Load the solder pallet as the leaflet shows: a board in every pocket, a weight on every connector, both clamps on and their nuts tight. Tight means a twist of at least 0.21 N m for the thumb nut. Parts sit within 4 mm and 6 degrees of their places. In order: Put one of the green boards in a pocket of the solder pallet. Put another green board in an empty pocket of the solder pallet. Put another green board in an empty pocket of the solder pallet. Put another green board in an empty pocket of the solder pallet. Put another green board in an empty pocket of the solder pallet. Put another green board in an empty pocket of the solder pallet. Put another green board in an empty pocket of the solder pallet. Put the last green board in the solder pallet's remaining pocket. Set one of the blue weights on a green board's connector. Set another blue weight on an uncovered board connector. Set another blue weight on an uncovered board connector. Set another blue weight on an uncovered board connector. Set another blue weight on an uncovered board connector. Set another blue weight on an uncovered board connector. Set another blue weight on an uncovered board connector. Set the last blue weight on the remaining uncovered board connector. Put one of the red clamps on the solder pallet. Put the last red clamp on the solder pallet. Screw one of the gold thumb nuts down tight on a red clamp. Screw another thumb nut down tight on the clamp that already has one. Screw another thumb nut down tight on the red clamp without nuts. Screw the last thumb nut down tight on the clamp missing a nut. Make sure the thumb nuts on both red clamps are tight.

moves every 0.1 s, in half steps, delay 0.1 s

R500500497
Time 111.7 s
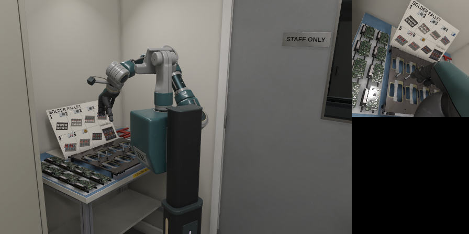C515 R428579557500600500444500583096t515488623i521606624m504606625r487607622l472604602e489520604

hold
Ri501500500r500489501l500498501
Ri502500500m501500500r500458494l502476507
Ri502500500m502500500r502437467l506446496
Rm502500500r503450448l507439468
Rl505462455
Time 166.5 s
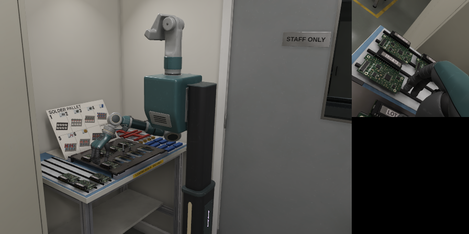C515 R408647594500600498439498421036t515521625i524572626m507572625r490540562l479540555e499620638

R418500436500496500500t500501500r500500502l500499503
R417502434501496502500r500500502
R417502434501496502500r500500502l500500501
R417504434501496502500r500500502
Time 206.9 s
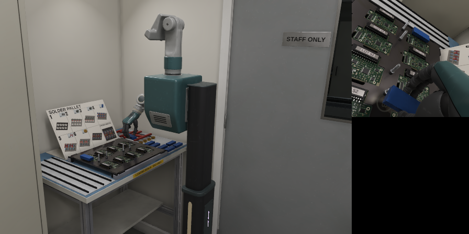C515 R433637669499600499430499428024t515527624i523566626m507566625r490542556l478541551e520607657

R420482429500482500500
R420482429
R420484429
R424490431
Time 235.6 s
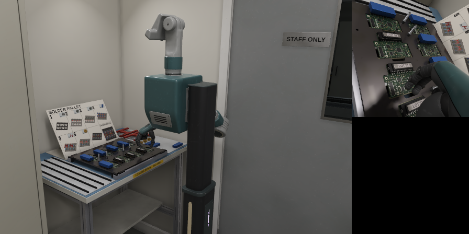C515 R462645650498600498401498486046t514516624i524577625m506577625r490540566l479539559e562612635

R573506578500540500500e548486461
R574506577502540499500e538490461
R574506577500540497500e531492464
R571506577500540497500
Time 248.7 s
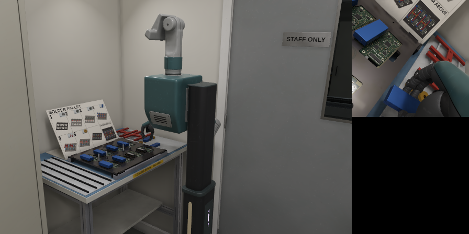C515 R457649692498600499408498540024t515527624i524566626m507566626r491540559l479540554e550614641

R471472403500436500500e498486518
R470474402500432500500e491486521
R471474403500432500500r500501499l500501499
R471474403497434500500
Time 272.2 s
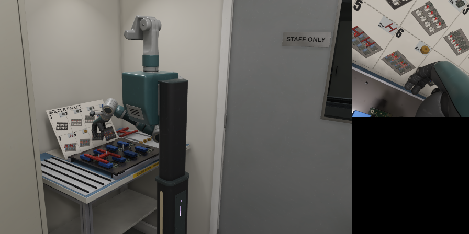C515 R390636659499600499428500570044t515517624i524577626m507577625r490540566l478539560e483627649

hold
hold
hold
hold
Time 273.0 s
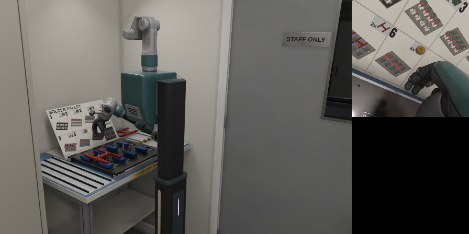C515 R390636661499600500429500570044t515517624i524577626m507577625r490540566l478539560e482627651

hold
hold
R506492508500502500500
R512486524500508500500
R526484550501524502500
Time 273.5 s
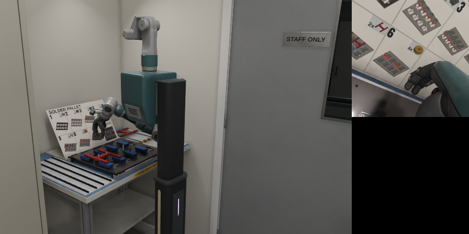C515 R391635662499600500430500571044t515517624i524577626m507577625r490540566l478539560e482626651

R539490576501544502500
R546496590501556502500
R548498596501564502500
R549500597501566502500e497494510
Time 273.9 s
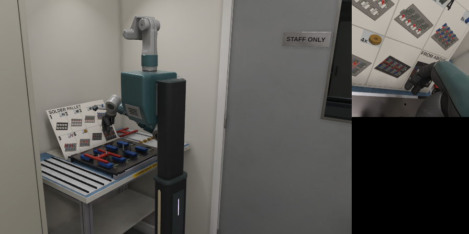C515 R399633680498600500457499590044t515517624i524577626m507577625r490540566l478539560e484626653

R546500597501566502500e493492515
R548500599502566503500e486490515
R549500597501568504500e482488515
R549498597500568503500e475482520
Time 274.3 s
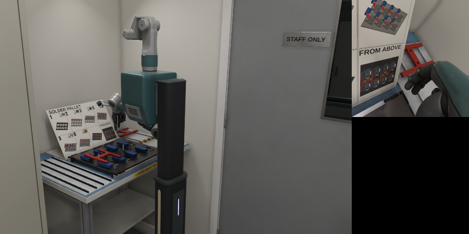C515 R409634701495600501506500600044t515517624i524577626m507577625r490540566l478539560e483625655

R548500599500566503500e470476526
R542500600501558502500
R537500601501546502500
R526498599501528502500
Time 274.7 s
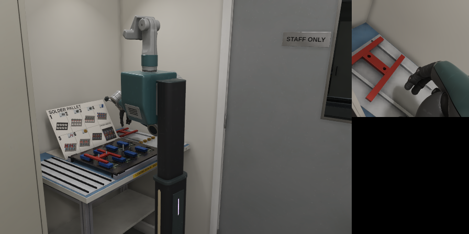C515 R419634724494600502549502587044t515517624i524577626m507577625r490540566l478539560e477620660

R514498596
R494498582
R474500567
R453514551
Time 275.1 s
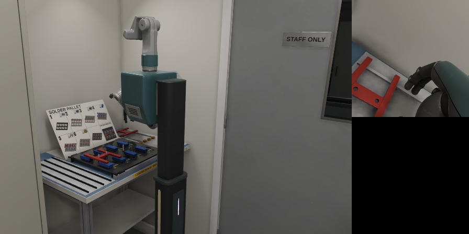C515 R420635743493600502557503582044t515517624i524577626m507577625r490540566l478539560e473612669

R444532539
R454556525
R470572514
R486564505
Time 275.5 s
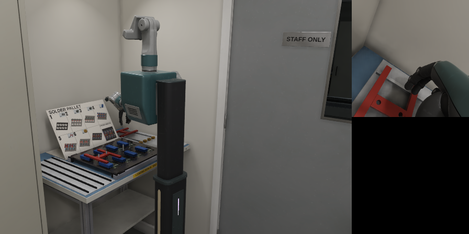C515 R410644751494600502557502582044t515517624i524577626m507577625r490540566l478539560e462603672

R494542499
R498520497
hold
hold
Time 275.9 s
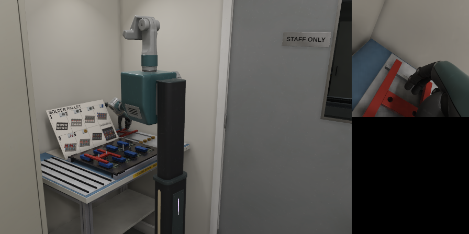C515 R409652752493600502556502583044t515517624i524577626m507577625r490540566l478539560e460602672

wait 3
R501498494
hold
R502496496
hold
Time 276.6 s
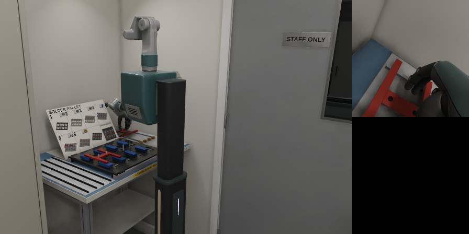C515 R409652752493600502556502583044t515517624i524577626m507577625r490540566l478539560e460603671

hold
hold
R502516496t500505500i500494500m500495500
R502532496
R502532496499500498500t500505500i500494500m500495500
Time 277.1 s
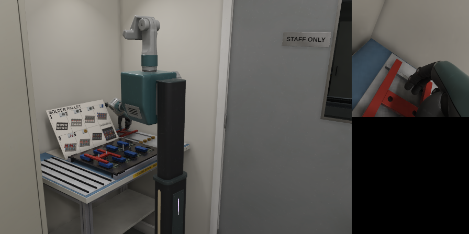C515 R409653752493600502556502583042t515518624i524575626m507576625r490540566l478539560e460603671

R500516497t500504500i500494500m500495500
R499506496t500504500i500494500m500495500
Rt500504500i500494500m500494500
R502498496t500504500i500494500m500494500
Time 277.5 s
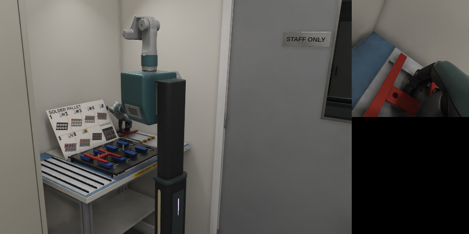C515 R409658752494600502556502583029t515524624i524567626m507568626r490540566l478539560e459602671

Rt500504500i500499500m500494500
Rt500501499i500498499m500499499
Rt501509498i499494498m499497498r500500499l501500499
Rt502517495i499490497m499493496r500500497l501500497
R499496496t502522493i498488496m499490496
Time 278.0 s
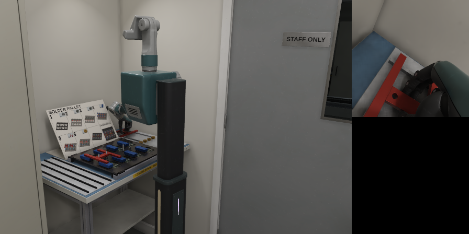C515 R409658752494600502556502583023t515526624i524564625m506564625r490540566l479539559e459602671

R500488497r500500497l501500497
R502476496r500500497l501501497
R504458495500498500500
R507444493500492500500r500500497l500500498
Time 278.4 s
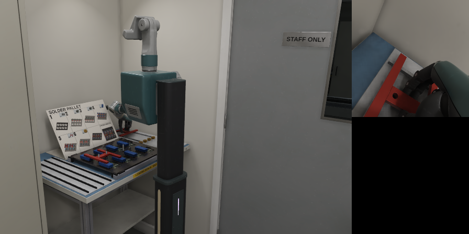C515 R409656752494600502556502583021t515528624i524563625m506564625r490540562l479539556e460603671

R520434486500484500500r500501497l500500498e542524504
R536436475502476499500e564536501
R551454461500468500500e580548492
R556474451499464498500t502520494r500501498l500501499e590550485
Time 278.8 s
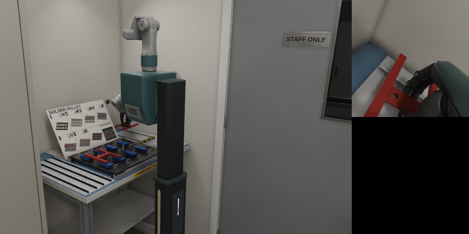C515 R413644749494600502547501588021t515528624i524563625m506564625r490540558l479540553e469609671

R551488437499462498500e590548478
R540492425499460498500e585540472
R529496416499460498500r499501499l500501499e580534468
R521496412500460500500
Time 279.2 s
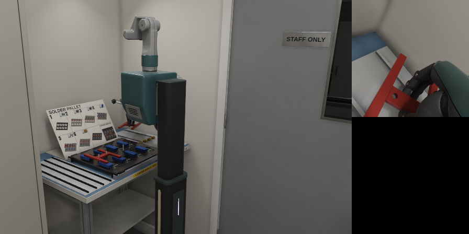C515 R424640737494600500521501598021t515528624i524563625m506564625r490541557l479541552e488619666

R515496411500460500500
R511496411499460498500
R507498409497460500500
R504496409497460500500
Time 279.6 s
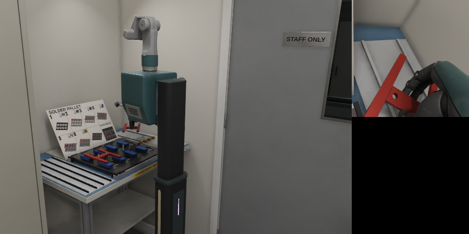C515 R428640719495600499491500600021t515528624i524563625m506564625r490542556l478542551e503624659

R503496410498460501500
R503496410498460501500
R503496410500460500500
R501496408500460500500
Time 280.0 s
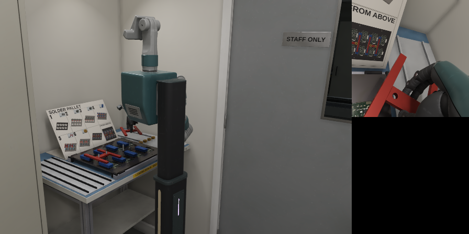C515 R429639700495600498462500593021t515528624i524563625m506564625r490542556l478542551e514626654

R503496410497460500500e546492492
R501496411498460501500
R501496411498460501500
R501498408498460501500
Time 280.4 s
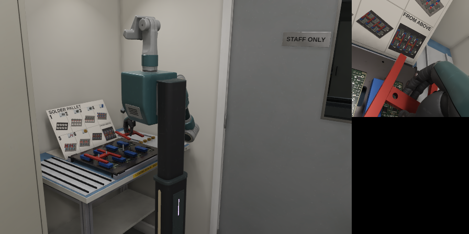C515 R430639681496600497437500577021t515528624i524563625m506564625r490542556l478542551e524625651

R501500408498466501500
R501502411498474501500
R501506433498484501500
R501510460
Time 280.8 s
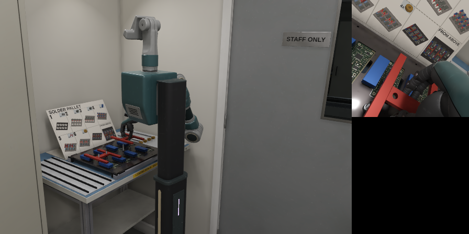C515 R430639661496600495419500559021t515528624i524563625m506564625r490542556l478542551e529624647

R499506481
hold
R500498497
hold
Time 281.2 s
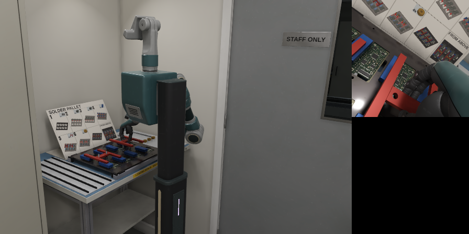C515 R430640656496600495418500557021t515528624i524563625m506564625r490542556l478542551e530625645

Rt501521494r500501500
hold
R499500498
hold
R500500497
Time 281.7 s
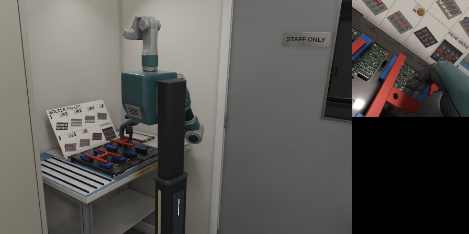C515 R431641656496600495418500557021t514528624i524563625m506564625r490543556l478542551e530625645

hold
R500498497
hold
R499502498499502498500
R498510497499506498500
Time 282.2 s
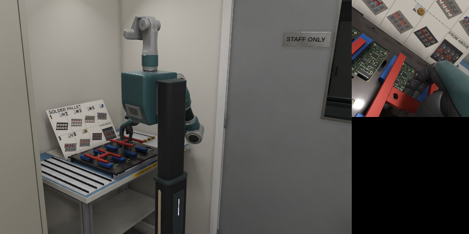C515 R431641656496600495418500557021t514528624i524563625m506564625r490543556l478542551e530625645

R497516495500506497500
R499518496
R500520497
R500520497500500500500
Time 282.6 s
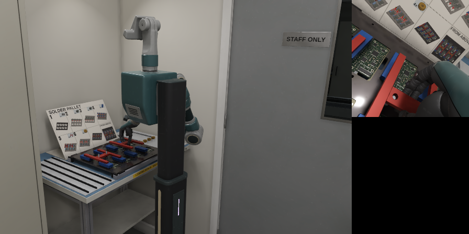C515 R430644656497600494420501559021t514528624i524563625m506564625r490543556l478542551e529626643

R499518498
R499514498
R500508497
hold
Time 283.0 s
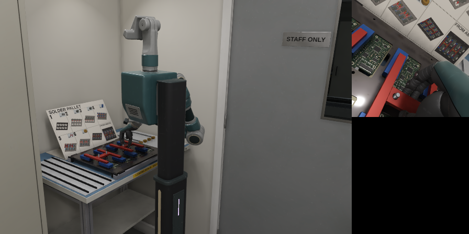C515 R430648656497600494420501559021t514528624i524563625m506564625r490543556l478542551e531626642

hold
hold
R499500498t501511497i499494498m500495498
R499502498t501500500i500499500m500499500
Rt500499500i500501500m500501500
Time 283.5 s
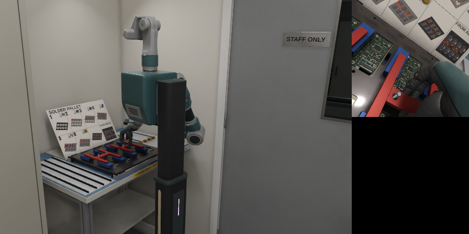C515 R430649656497600494420501559021t514527624i524563625m506564625r490543556l478542551e531625642

R499498496t500499500i500502500m500502500
R499496496t500499500i500502500m500502500
R500494497t500498500i500503500m500503500
R500488497t501493500i500509500m500508500r500499502l500499501
